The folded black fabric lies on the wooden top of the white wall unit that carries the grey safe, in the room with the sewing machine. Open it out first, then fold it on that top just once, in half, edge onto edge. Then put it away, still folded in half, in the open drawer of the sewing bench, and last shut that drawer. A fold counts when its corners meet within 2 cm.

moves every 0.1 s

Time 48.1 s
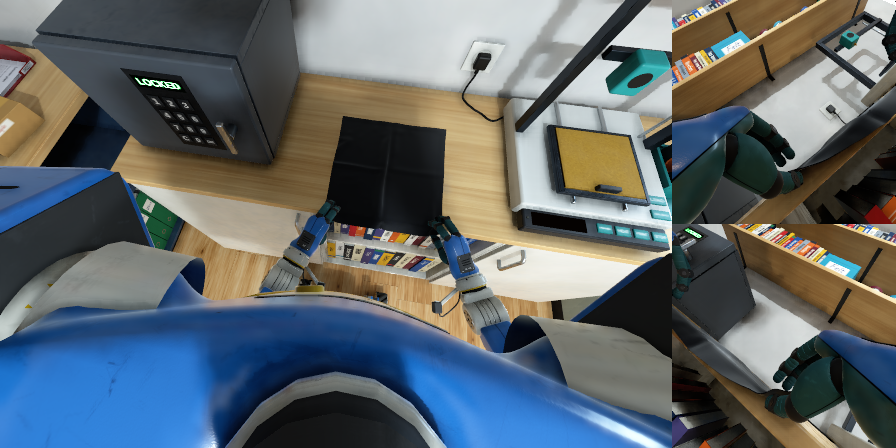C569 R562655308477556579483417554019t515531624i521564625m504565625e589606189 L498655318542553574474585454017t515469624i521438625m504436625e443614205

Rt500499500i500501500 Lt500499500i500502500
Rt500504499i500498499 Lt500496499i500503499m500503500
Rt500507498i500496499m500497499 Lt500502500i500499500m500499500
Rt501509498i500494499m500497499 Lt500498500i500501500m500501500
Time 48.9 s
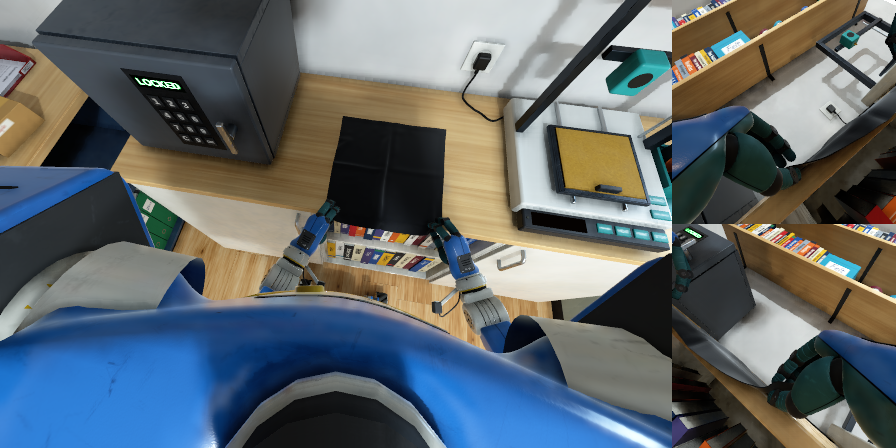C569 R562655308477556579483417554006t515537624i521557625m504558625e589606189 L498656319542553574474585454007t516463623i521442625m504440625e443614205

Rt500503501i500496501m500495500 Lt500498501
Rt500504500i500496500m500495500 Lt500499501i500503500m500504500
Rt500505500i500494500m500494500 Lt500497500i500505500m500505500
Rt500501500i500494499m500494500 Lt500496500
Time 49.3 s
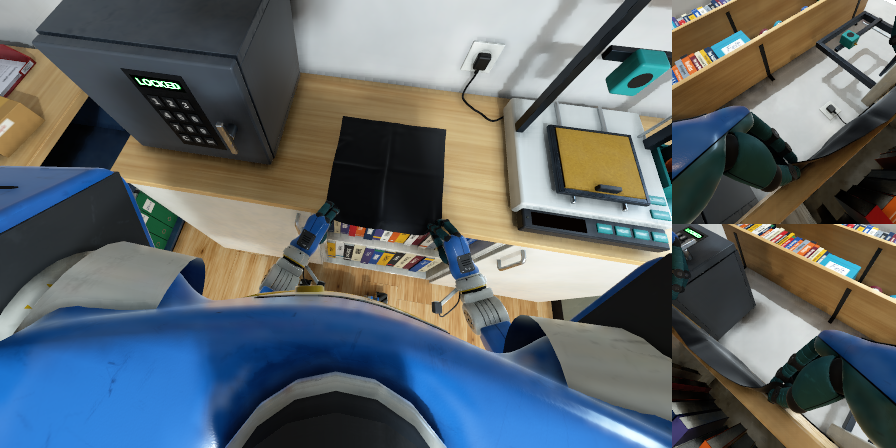C569 R562655308477556579484417554000t515539625i521553626m504552626e589606189 L498656319542553574474585454000t516462624i521447625m504446625e443614205

Ri500493499m500494500 Lt500496500i500505500m500504500
Rt500505499i500496499m500498499 Lt500495500i500505499m500505500
Rt500511497i499494498m500498498 Lt500493499i500506498m500505500
Rt501515495i499492497m500497497 Lt500494499i500504499m500505500
